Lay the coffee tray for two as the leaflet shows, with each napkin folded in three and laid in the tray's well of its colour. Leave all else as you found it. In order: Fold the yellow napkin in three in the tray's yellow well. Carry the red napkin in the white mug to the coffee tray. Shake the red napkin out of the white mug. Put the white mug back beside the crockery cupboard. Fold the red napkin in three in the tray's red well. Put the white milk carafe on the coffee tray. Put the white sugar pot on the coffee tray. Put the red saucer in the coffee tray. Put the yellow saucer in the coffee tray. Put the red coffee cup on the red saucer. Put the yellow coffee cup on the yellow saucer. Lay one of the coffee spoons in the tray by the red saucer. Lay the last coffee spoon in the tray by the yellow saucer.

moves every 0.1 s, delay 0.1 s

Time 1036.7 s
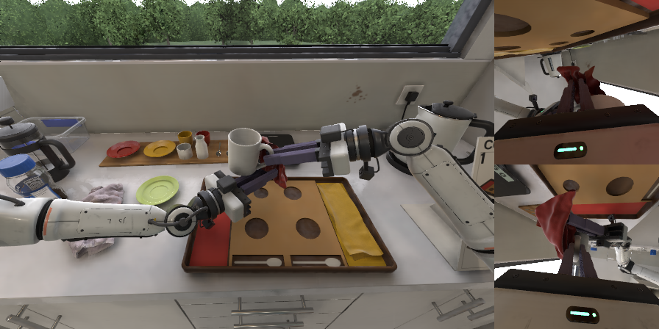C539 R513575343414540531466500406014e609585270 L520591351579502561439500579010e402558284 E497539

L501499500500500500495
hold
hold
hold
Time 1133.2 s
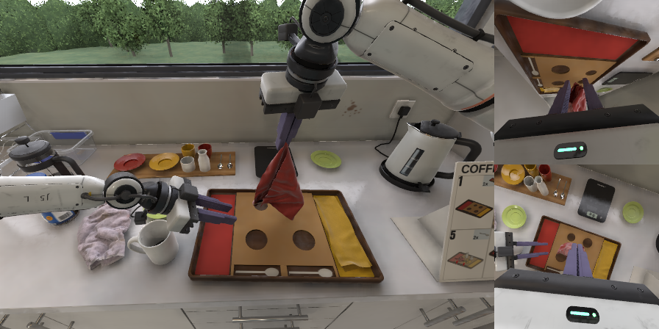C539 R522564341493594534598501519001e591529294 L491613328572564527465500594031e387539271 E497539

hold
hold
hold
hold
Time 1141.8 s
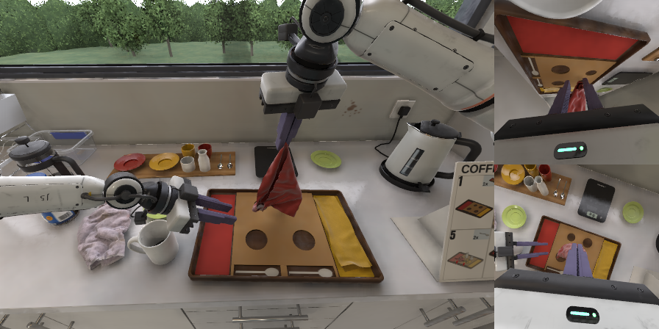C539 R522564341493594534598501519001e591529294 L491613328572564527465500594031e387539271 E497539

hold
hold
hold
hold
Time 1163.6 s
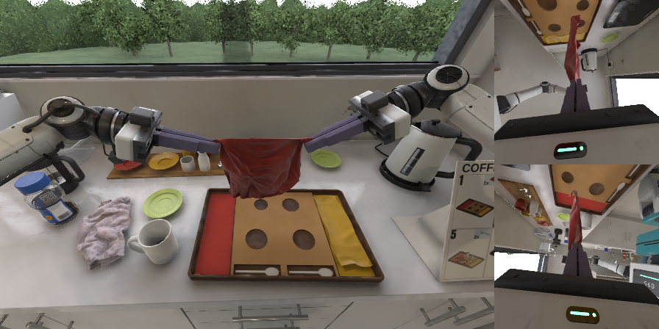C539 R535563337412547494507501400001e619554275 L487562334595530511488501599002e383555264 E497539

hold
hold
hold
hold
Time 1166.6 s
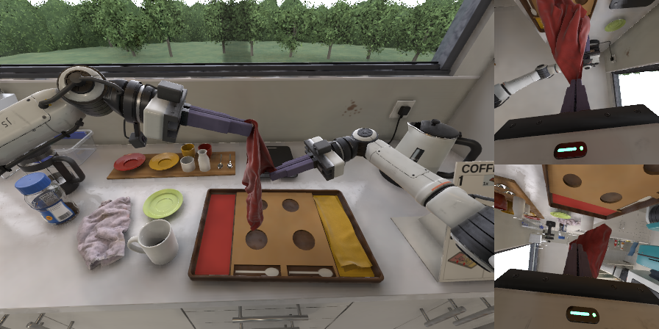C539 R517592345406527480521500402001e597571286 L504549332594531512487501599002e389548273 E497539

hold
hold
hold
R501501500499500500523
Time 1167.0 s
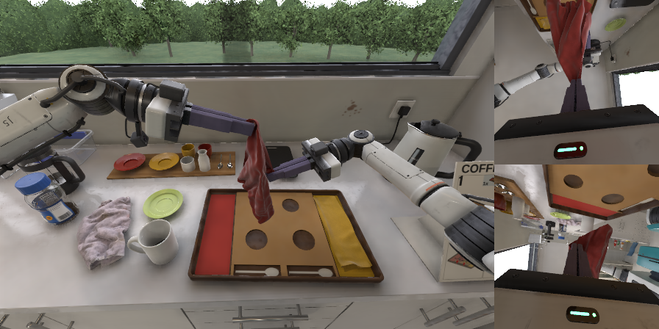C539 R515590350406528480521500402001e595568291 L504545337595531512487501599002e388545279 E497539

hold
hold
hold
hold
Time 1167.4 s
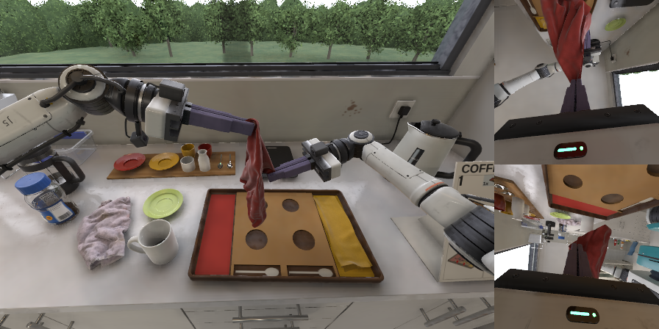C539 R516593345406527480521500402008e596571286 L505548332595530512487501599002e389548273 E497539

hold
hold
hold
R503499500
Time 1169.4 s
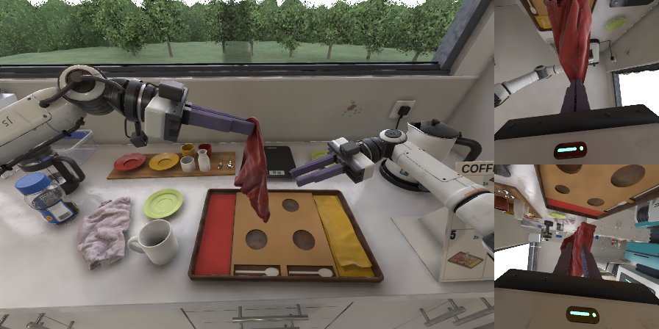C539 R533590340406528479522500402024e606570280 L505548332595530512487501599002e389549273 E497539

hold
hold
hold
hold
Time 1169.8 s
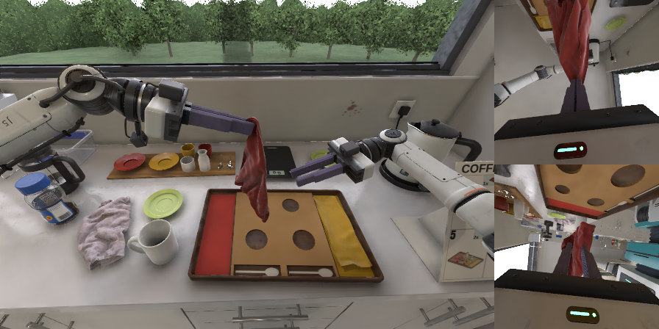C539 R533590340406528479522500402024e606570280 L505548332595530512487501599002e389549273 E497539

hold
hold
hold
hold
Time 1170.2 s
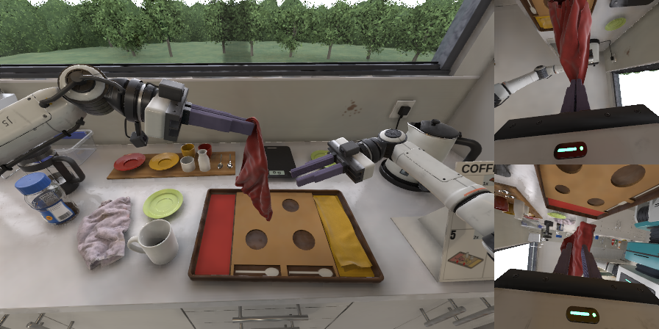C539 R533590340406528479522500402024e606570280 L505548332595530512487501599002e389549273 E497539

hold
hold
hold
hold
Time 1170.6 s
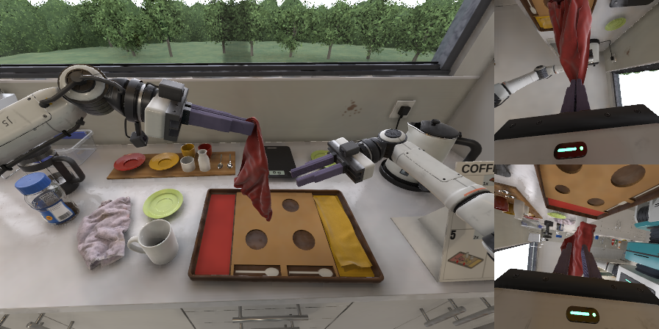C539 R533590340406528479522500402024e606570280 L505548332595530512487501599002e389549273 E497539

hold
hold
hold
hold
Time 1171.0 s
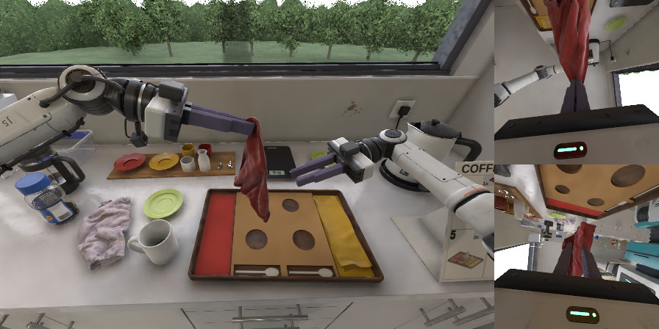C539 R533590340406528479522500402024e606570280 L505548332595530512487501599002e389549273 E497539

hold
hold
hold
hold
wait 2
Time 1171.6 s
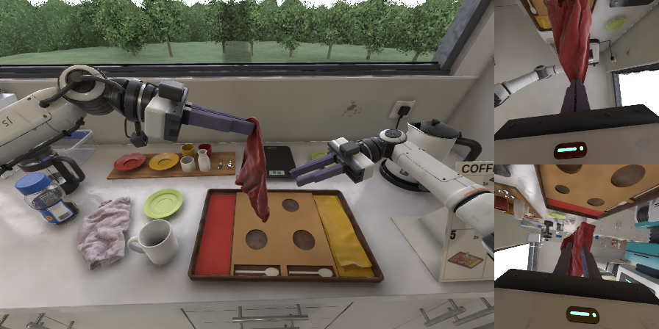C539 R533590340406528479522500402024e606570280 L505548332595530512487501599002e389549273 E497539

hold
hold
hold
hold
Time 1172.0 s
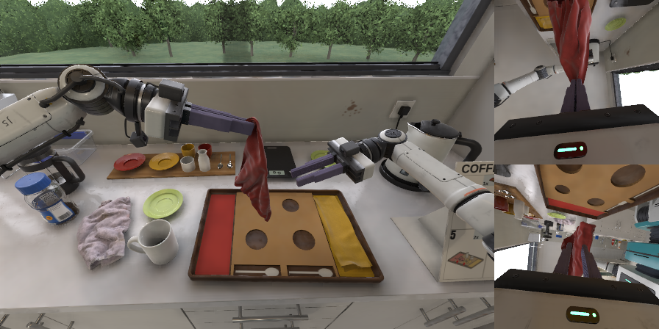C539 R533590340406528479522500402024e606570280 L505548332595530512487501599002e389549273 E497539

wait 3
L499500500
R502500499501499499500 L496501501500500501500e497496498
R503500497503498498500e504494501 L491503502
R505500495505496496500 L484506504500500501500
R507500493507494494500 L477508505500500501500
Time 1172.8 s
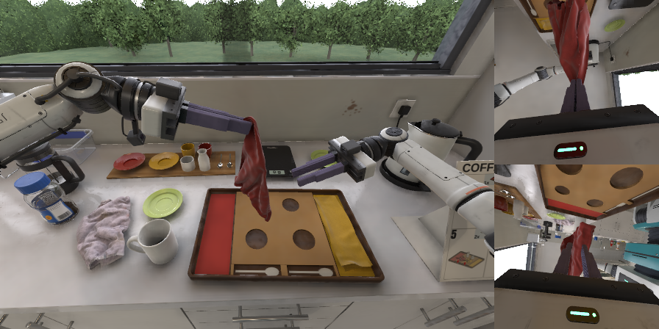C539 R534589339407530478524502403024e608567280 L502548332594531512487501599002e387547271 E497539

R508501492508493492500 L473510505499500502500
R509500492508493492500 L472509506
R509500492508493493500 L472510506500500502500
R509501492508493492500 L472511506500500503500
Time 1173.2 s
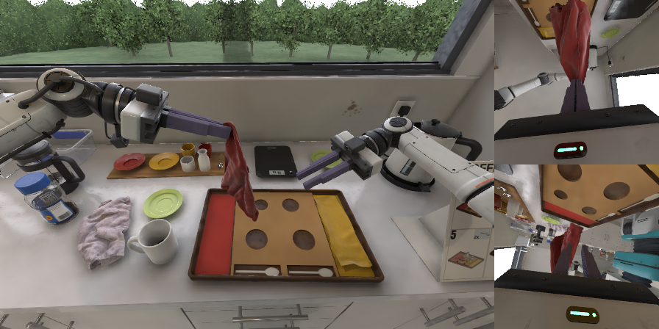C539 R538590336414543473534511407024e609564280 L490553335594533512487501599002e384550267 E497539

R510500492508493492500 L473511506
R511500491508493492500 L475511505500500502500
R511501490509492492500 L482513504499500503500
R511501490510491491500 L490515503499500504500
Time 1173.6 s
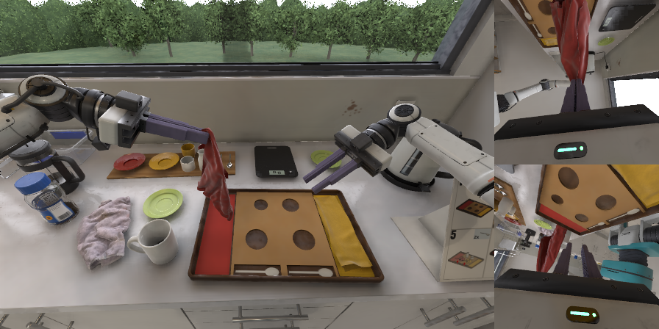C539 R542590332423557471546517413024e612560279 L479558337592536512487501599002e382551264 E497539

R513501491510491490500 L497518502500500505500
R514501490511490490500 L501518501500500506500
R514502489511490490500 L503518500499500506500
R514502490511491490500 L503518499499500505500
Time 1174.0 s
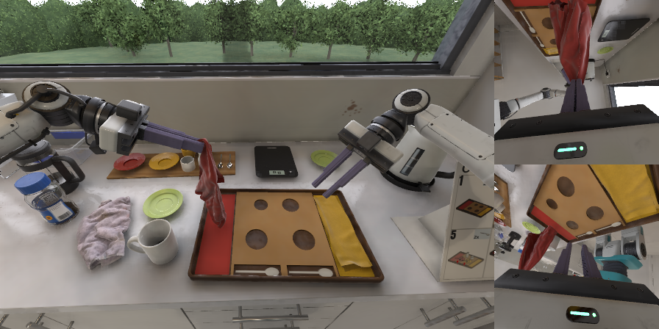C539 R548590328437572472560523424024e616556278 L477566338589543512487501599002e382551265 E497539

R514502490510491490500 L504518500499500505500
R514501490510490490500 L505518500500500505500
R513501491510491491500 L508519500500500505500
R512502491509492492500 L512520500499500505500
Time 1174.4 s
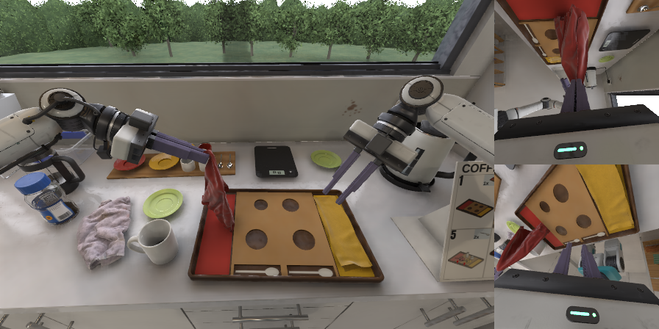C539 R553588329452585477574524437024e618550280 L478571344586550511487500599002e383548273 E497539

R512502491508493493500 L517520500499500506500e508497509
R511502491508493493500 L520521500500500506500e509497510
R510502491507494493500 L521521500500500505500e510500510
R510502492507494493500 L521522499499499505500
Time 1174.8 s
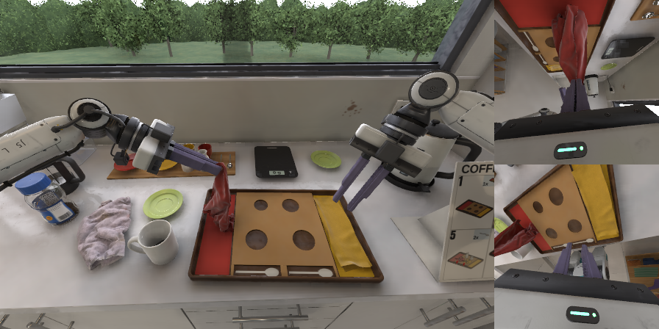C539 R559592320464592484583523449024e623551270 L487583338581557510487500599002e388552271 E497539

R510502492507493493500 L522522499499499505500
R510502492507493493500 L522522500500500505500
R509501492507494493500 L521522500500500505500
R509501492507494493500 L521521500499500505500
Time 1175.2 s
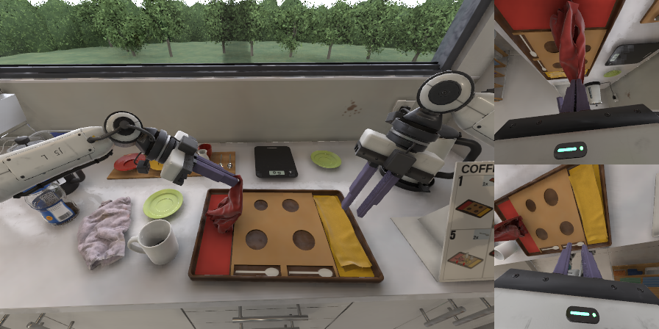C539 R563590322476597492589519459024e625547272 L496590343577563510487500599002e393549282 E497539

R509502493507493493500 L521521500499500505500
R509502494507494494500 L521521499500500505500
R507502494506495495500 L521520499500499505500
R506501494505495495500 L522518500500499505500
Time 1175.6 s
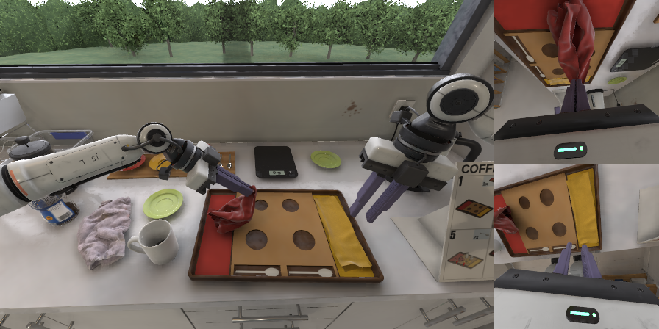C539 R567593313486599501594514470024e628549263 L506603337572569509487501599002e402553282 E497539

R506501495504496496500 L522518500500500504500
R505501495504497496500 L522518500499500504500
R505501495504497496500 L522518499499500504500
R504501496504497497500 L522517499500500504500
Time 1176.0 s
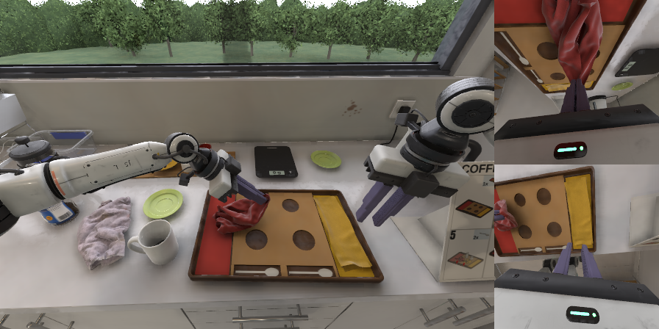C539 R570594311492599507597509476024e630548260 L516611337567574508487501599002e412554287 E497539

R504501496503497497500 L521517500500500505500
R504501496503497497500 L521517500500500505500
R504501496504496497500 L521517500500499504500
R504500497504496496500 L521518499500499504500
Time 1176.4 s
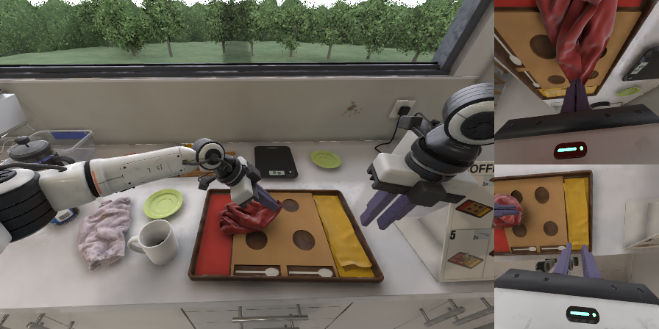C539 R570591315496599512598506481024e630544263 L524615343562578508487501599002e422552296 E497539

R504500497503497496500 L520517499500500504500
R503501497503498497500 L519515500500500504500e525500505
R503501497502498498500e503497495 L514511500e519499503
R502500498502498499500 L509506500500500501500
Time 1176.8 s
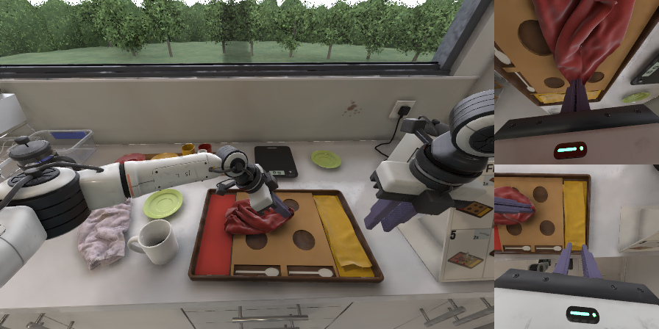C539 R573594308501598517599502486024e632547256 L534625337557582508486500599002e433556292 E497539

L504503499500500501500
hold
hold
hold
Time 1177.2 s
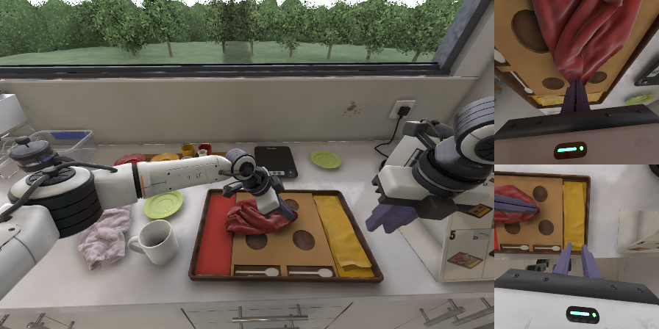C539 R572591313501598519599501487024e632543260 L534624342556582507487500599002e434553298 E497539

L500500500500500499522
hold
L500500500
hold
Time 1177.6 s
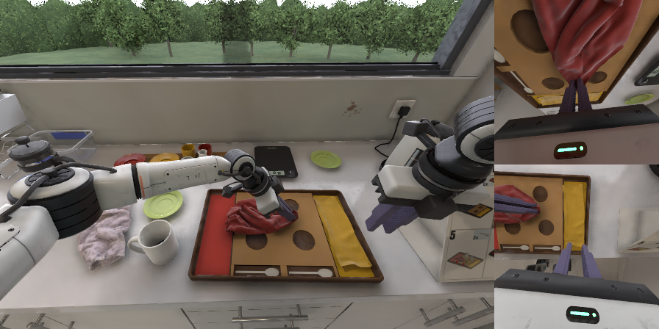C539 R573595308501598519599501487024e633546255 L535627337557582508486500599024e435556292 E497539

hold
hold
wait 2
L498497500
L496494500500500501500
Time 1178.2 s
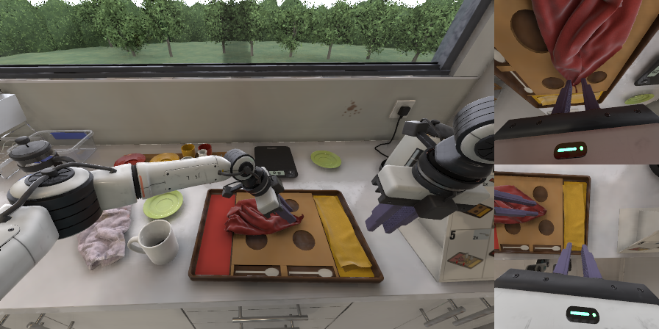C539 R573595308501598519599501487024e633546255 L535627337557582508486500599024e434556292 E497539

L492489499
L489486498
L487483499500502501500
L485483500500504503500
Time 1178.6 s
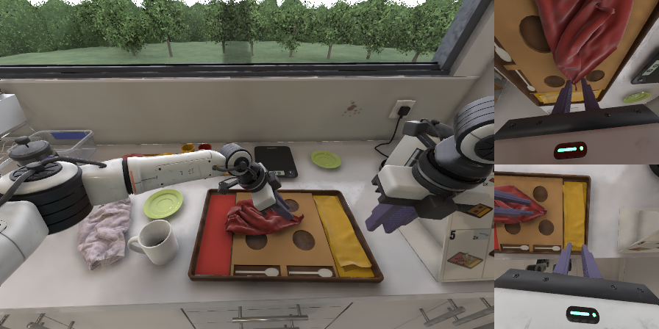C539 R573595308501598519599501488024e633546255 L531621336556582508486500599024e430552292 E497539

L484485502501508505500
L482487503502511507500
L480488503502513508500
L480488504502514508500
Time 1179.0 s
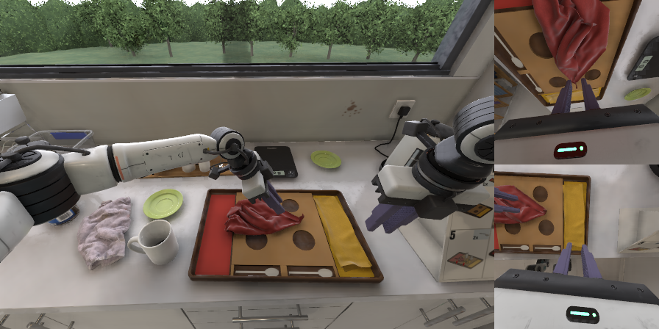C539 R572591313501598519599501487024e632543260 L523612343550587503500497600024e428544299 E497539

L480488504501514508500
L479488504502513508500
L479489504502513508500
L478489504502514509506
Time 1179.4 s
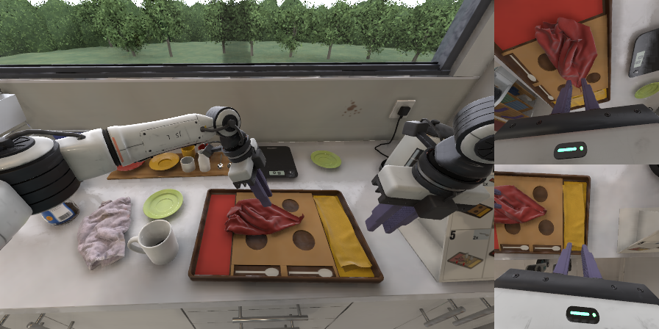C539 R573595308501598519599501487024e633546255 L514609339539592496521495598024e431542293 E497539

L477491504502514509500
L474493505502513509500
L473495505502513508500
L472496505502513508500
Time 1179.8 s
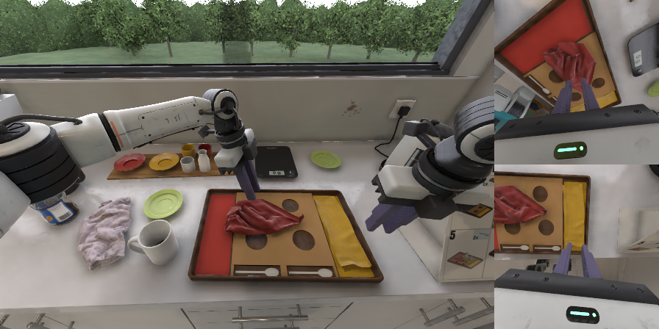C539 R572591313501598519599501487024e632543260 L502602347526596492541497591030e432535299 E497539

L472496504502513508500
L474496504502512508500
L481498503501508506500
L489499502500505503500
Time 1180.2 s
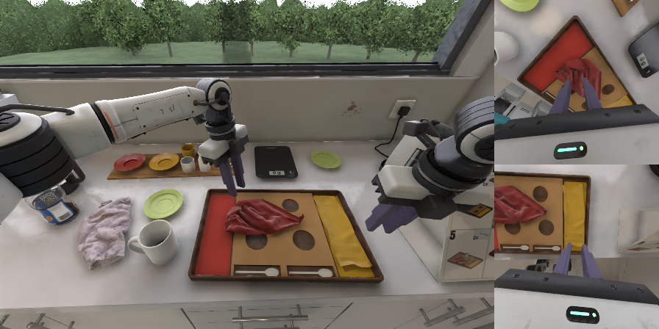C539 R573595308501598519599501487024e633546255 L492604343513599491557499582030e432535293 E497539

L495500501500503502500
hold
hold
hold
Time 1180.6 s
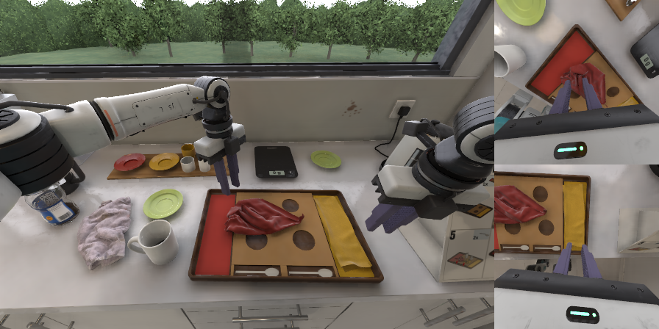C539 R573595308501598519599501487024e633546255 L490604343511599491561501580030e433535293 E497539

L502503501500499500500
L505507501500498500500
L509514502500497500500
L512520504500497500495
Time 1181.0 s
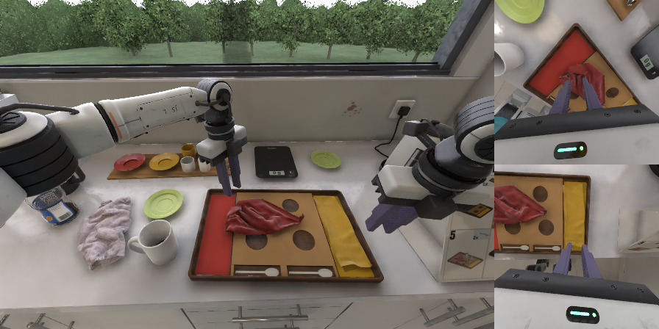C539 R572591313501598519599501487024e632543260 L491604349511599491559501581030e434534299 E497539

L513523505500496500500
L513523505501496499500
L511522504501496499505
L508521503
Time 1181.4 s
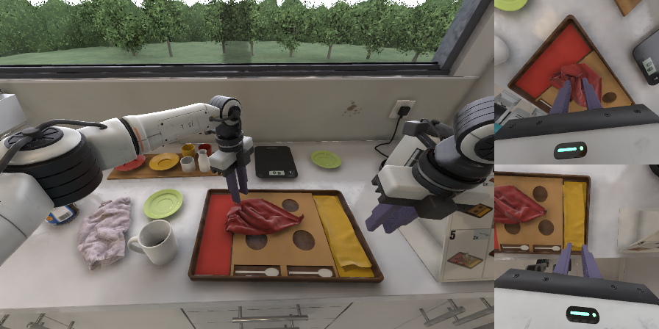C539 R573595308501598519599501487024e633546255 L497617346512599492553501585025e441543294 E497539

L505519503
L502518502
L501517501
L500516501
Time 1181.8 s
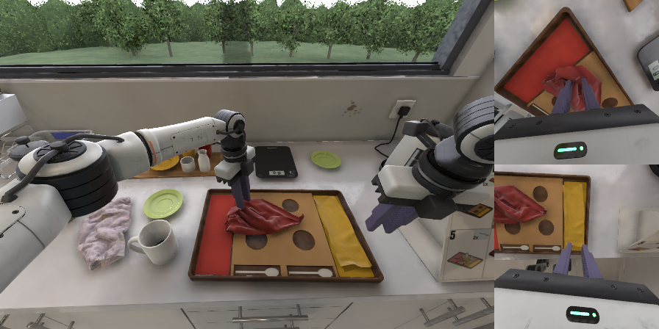C539 R573595308501598519599501487024e633546255 L499625346512599492553500585025e444547294 E497539

L500511501
L500507500
L500503500
L500501500
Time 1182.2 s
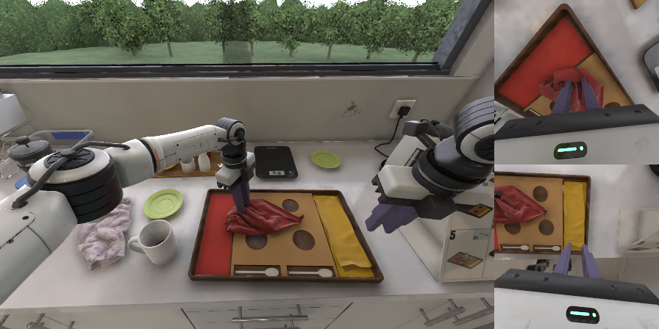C539 R573595308501598519599501488024e633546255 L499629347512599492553500585025e445549293 E497539

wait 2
L500501500
L500502501
L500503501
L500503501
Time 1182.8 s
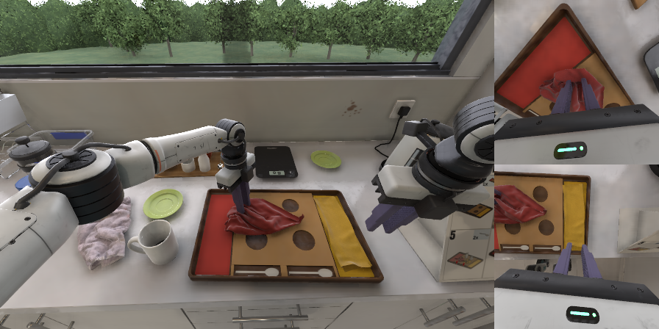C539 R572591313501598519599501487024e632543260 L498626353512599492553500585025e444546299 E497539

hold
hold
hold
L500500500500499500490
L500500500500499500490
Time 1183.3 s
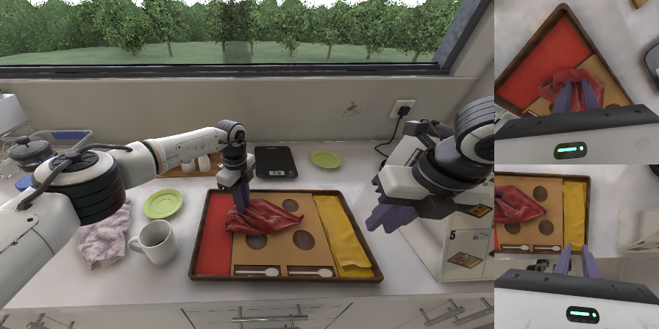C539 R572591313501598519599501487024e632543260 L498627353512599492553500585025e445547299 E497539

L500500500500500500490
hold
L500500500500500500493
L500500500500500500493
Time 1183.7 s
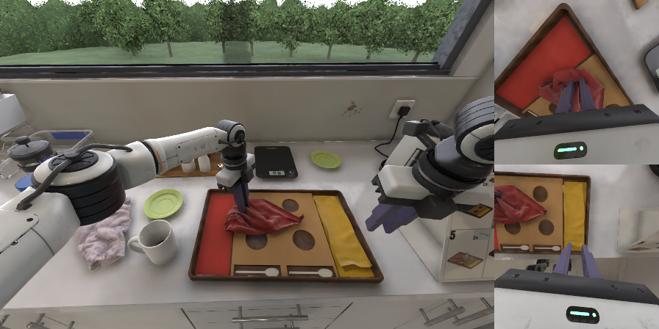C539 R573595308501598519599501487024e633546255 L499630347512599492553500585005e446550293 E497539

L500500500500500500495
hold
hold
hold
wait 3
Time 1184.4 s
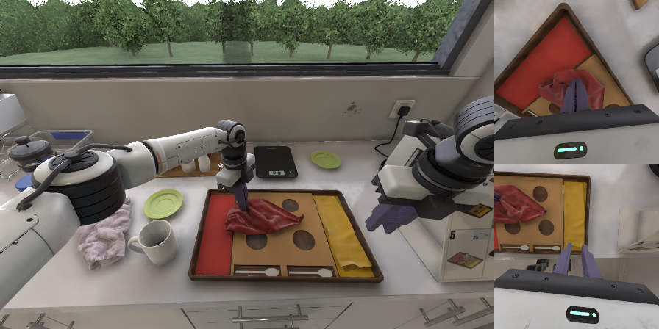C539 R573595308501598519599501487024e633546255 L499630347512599492553500585002e446550293 E497539

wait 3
L499496499501502501500
L497492499501504501500
L494486498502508502500
L493482497502511503500
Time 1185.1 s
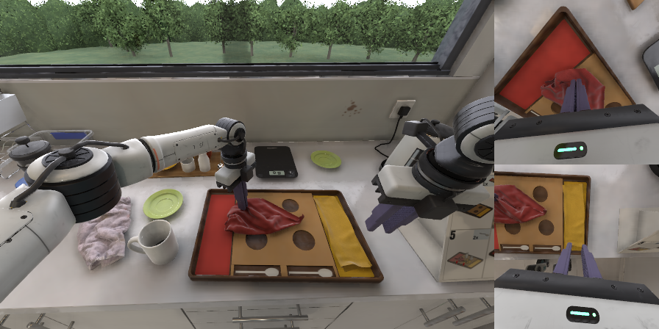C539 R573595308501598519599501487024e633546255 L497627347510599494558499581002e443547294 E497539

L492479497503512504500
L492477497503513504500
L491477497503513504500
L492480497503512504500
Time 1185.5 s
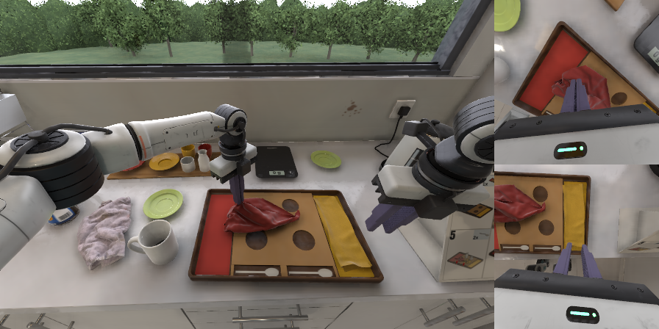C539 R573595308501598519599501487024e633546255 L494617346503600498573499569002e439541294 E497539

L494485497502509503500
L497490498501505502500
L499495499
L500499500500501500500
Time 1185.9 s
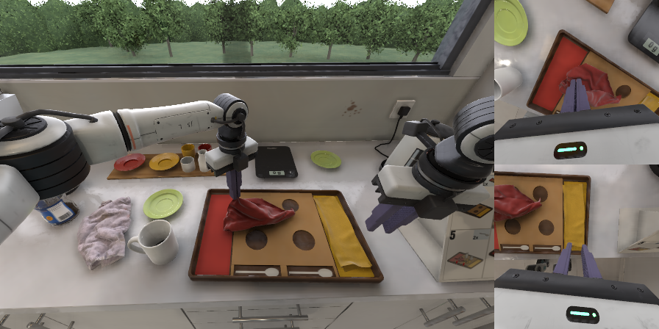C539 R572591313501598519599501487024e632543260 L491609350500600500579500562002e436534300 E497539

L500500500
hold
hold
L501498498
L502496495500499500500
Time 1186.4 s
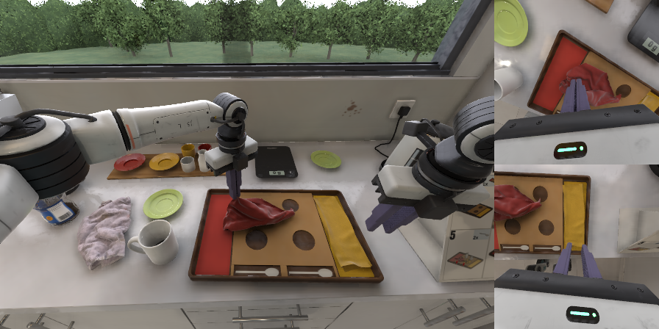C539 R573595308501598519599501487024e633546255 L492612345500600500579500562002e437537294 E497539

L504493490500498501500
L506491486500497500500
L507490484499496500500
L507489483499496500500
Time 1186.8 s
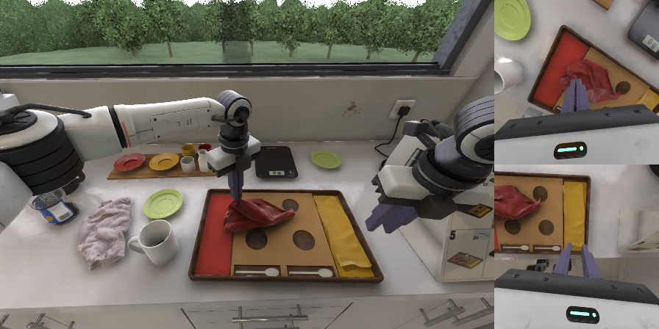C539 R573595308501598519599501487024e633546255 L494609340500600500576500565002e435534293 E497539

L508489483500496500500e498489499
L508491483500496500500
L508494483499496500500
L508497482499496500500
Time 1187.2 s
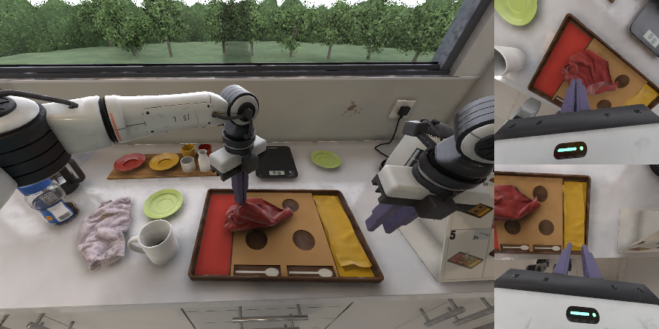C539 R572591313501598519599501487024e632543260 L497601338499600500572500569002e433527299 E497539

L507500482500495500500
L507503483500493500500
L507507483499493500500
L507509482499493500500
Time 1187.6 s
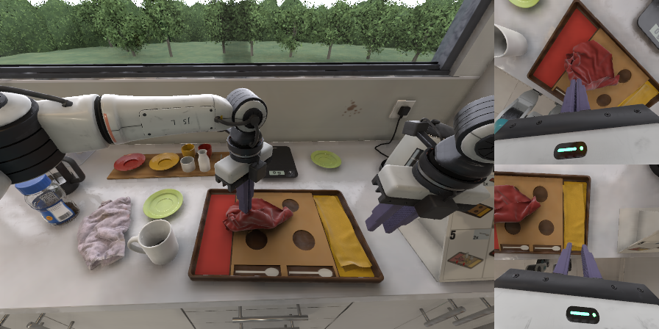C539 R572591313501598519599501487024e632543260 L500601330499600500566501575002e433527299 E497539

L506510482500493500500
L506511483500493499500
L506513484500493499500
L505514485499493500500
